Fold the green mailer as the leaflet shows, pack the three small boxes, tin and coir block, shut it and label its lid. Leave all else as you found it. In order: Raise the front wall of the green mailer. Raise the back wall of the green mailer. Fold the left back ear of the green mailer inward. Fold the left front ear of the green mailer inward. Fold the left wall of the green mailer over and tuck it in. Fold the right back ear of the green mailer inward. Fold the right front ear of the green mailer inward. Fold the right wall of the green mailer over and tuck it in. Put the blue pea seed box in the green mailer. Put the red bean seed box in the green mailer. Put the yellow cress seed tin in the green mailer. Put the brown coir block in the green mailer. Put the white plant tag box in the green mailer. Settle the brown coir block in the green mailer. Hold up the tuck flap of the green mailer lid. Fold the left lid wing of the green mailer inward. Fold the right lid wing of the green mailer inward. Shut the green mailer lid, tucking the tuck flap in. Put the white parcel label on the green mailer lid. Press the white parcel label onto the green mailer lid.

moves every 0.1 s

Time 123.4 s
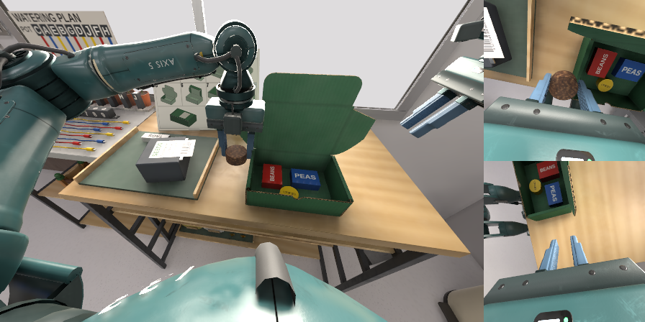C543 R586543327458591506515500599024e626533262 L497561327499600500599501486050e424518319 E508543

L553500484
L553501484
L553500484
L552500485
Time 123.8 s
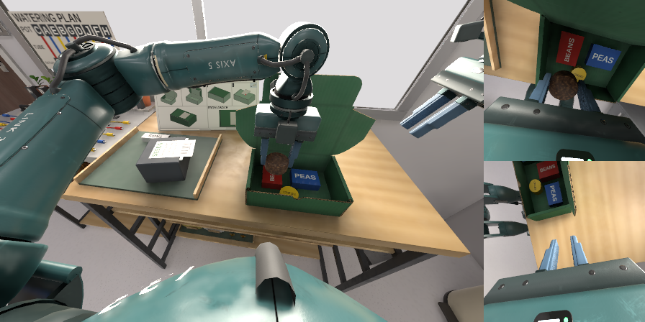C543 R586543327458591506515500599024e626533262 L521561320499600500599501486050e447516320 E508543

L552501485
L551504485
L547511486
L530526491
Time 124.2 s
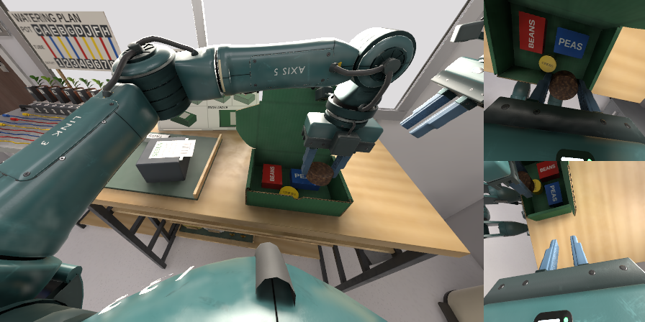C543 R586543327458591506515500599024e626533262 L542563314499600500599501486050e469516316 E508543

L511540497
L501541501
L500534501
L500525500
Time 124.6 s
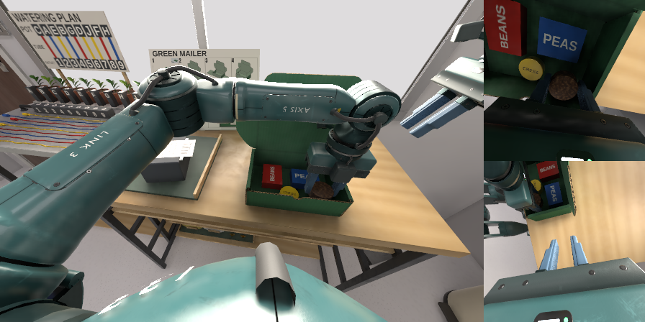C543 R586543327458591506515500599024e626533262 L546579313500600500599500486050e471525316 E508543

L499519500
L499513500
L500509500500501500515
L500504500500501500510
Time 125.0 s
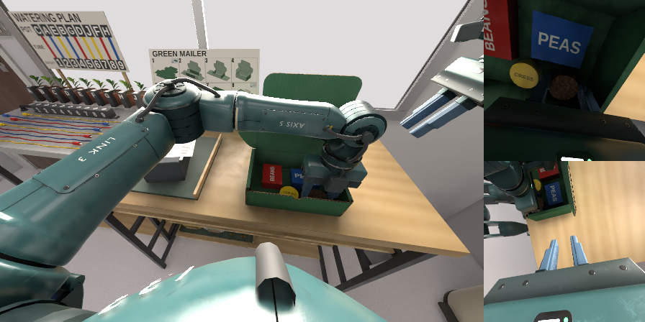C543 R586543327458591506515500599024e626533262 L545585313500600500599500486055e471528317 E508543

hold
L500500500
hold
hold
L500488500
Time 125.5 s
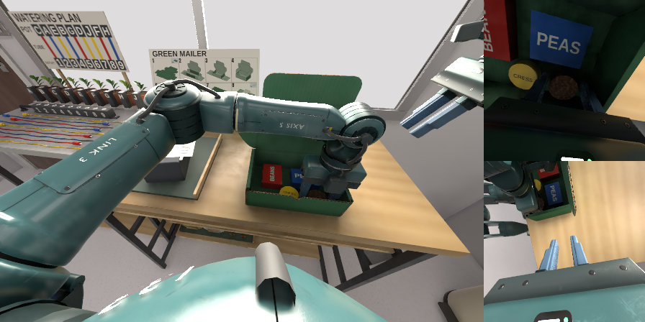C543 R586543327458591506515500599024e626533262 L545585313500600500599500486060e471528317 E508543

L500474500
L500460501
L498452501
L485456504
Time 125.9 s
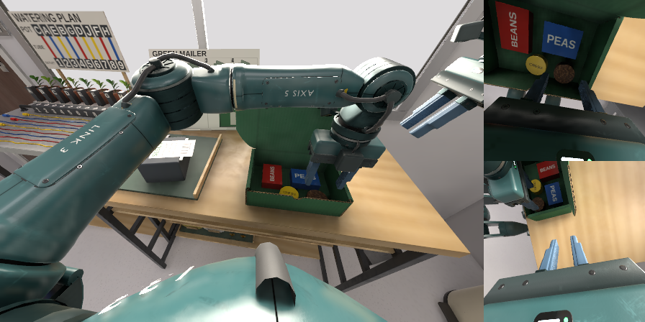C543 R586543327458591506515500599024e626533262 L544567313500600500599500485060e471520316 E508543

L471467509
L458482513e459489509
L451494514
L448500516
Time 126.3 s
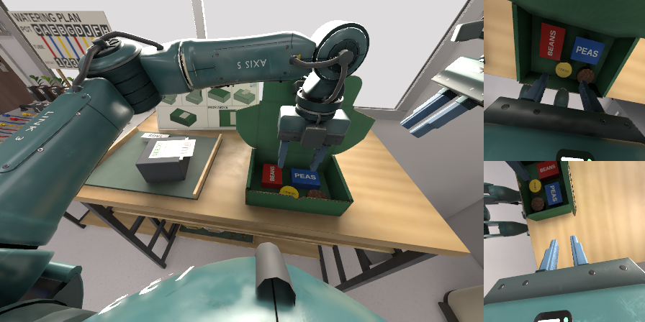C543 R586543327458590506515500599024e626533262 L526560319500600501599500485060e454515319 E508543

L447500516
L447500516
L447501515
L447501515500499500500
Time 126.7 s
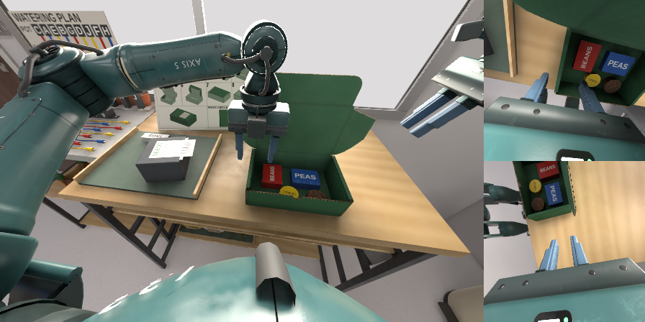C543 R586543327458590506515500599024e626533262 L503561326500600500599500486060e432517320 E508543

L447500516500496500496
L448500517499487501500e454502487
L449501518499478501500
L451501522500474501500
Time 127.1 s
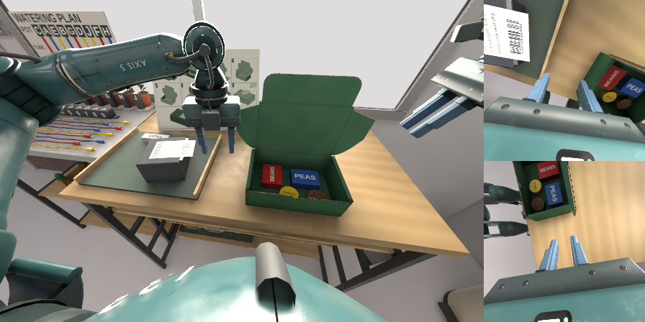C543 R586543327458590506515500599024e626533262 L480561333501600500600499509056e411520315 E508543

L453501527500473501500
L455501531500472500500
L455501533500472500497
L455502533500472501507
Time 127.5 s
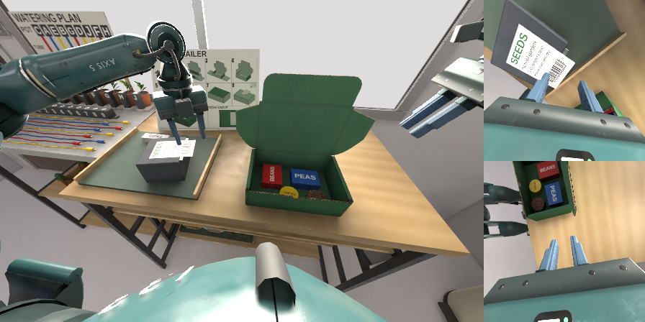C543 R586543327458591506515500599024e626533262 L460561347501600500587500549053e399522308 E508543

L456502533500472501500
L457502533501473501500e490499492
L456501533501473501500
L456501533501473500500
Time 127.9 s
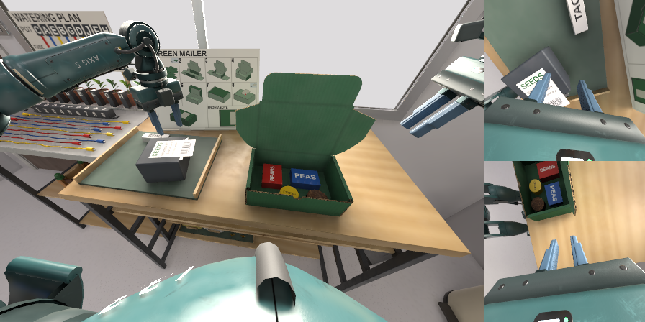C543 R586543327458591506515500599024e626533262 L441562361500600500560500580053e394522305 E508543

L456502533501473500495
L456502533501472500500
L458501532500473501500
L465501526500478501500
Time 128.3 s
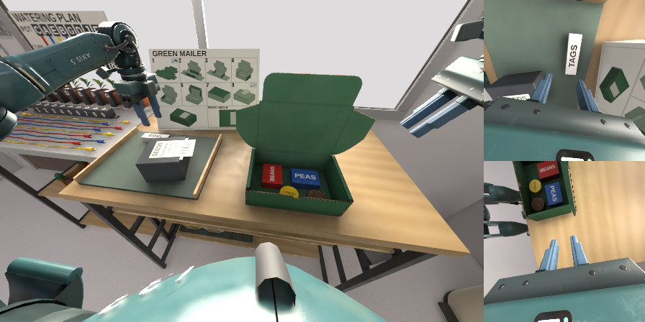C543 R586543327458591506515500599024e626533262 L422563375500600499523501597048e395523306 E508543

L475501519501484501500
L487500511501492500500
L497500504501498500500
hold
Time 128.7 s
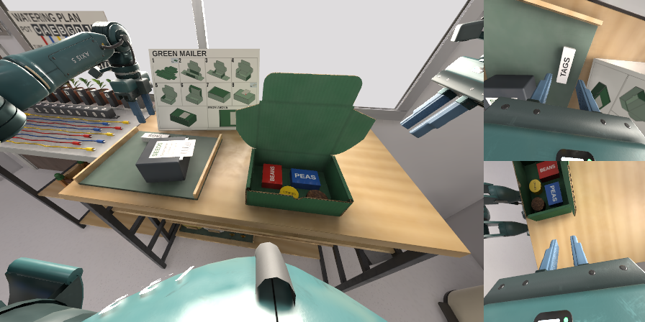C543 R586543327458591506515500599024e626533262 L417563378500600500513500599048e398523308 E508543

hold
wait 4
L501500500
hold
hold
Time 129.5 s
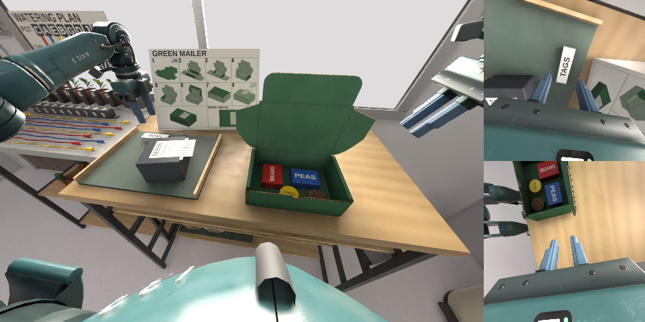C543 R586543327458591506515500599024e626533262 L417563378500600500513500599048e397523308 E508543

hold
L500519501
L500537502
L500541501
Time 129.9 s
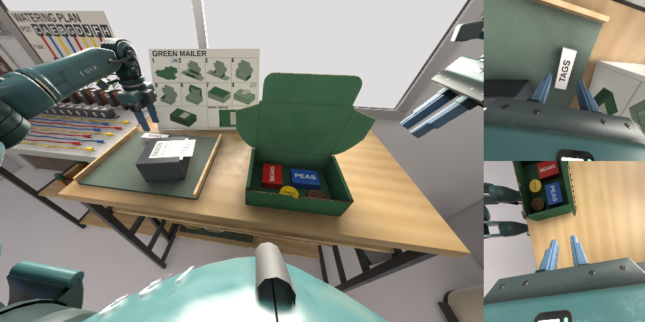C543 R586543327458591506515500599024e626533262 L417573379500600500513500599048e397526307 E508543

L500535500
L500529500
L500522500
L500512500
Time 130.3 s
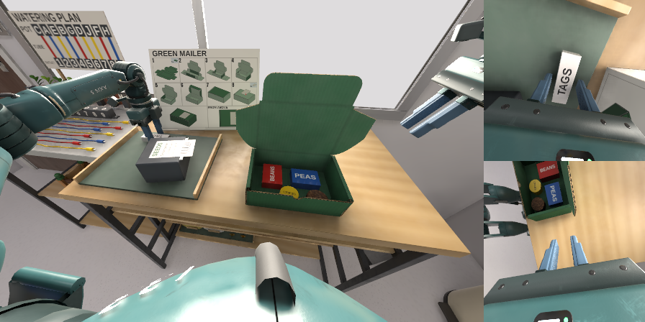C543 R586543327458591506515500599024e626533262 L417584379500600500513500599048e395532307 E508543

hold
hold
L500500500500500500468
hold
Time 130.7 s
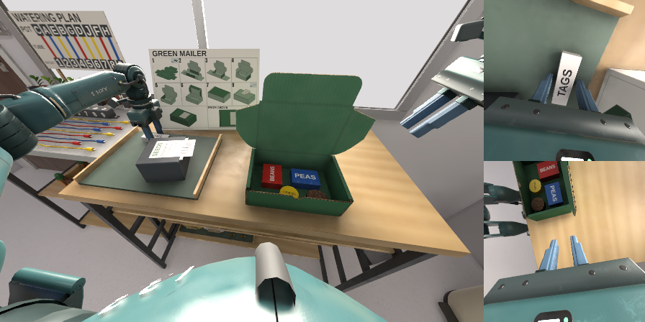C543 R586543327458591506515500599024e626533262 L417585379500600500513500599041e395532307 E508543

hold
hold
hold
hold
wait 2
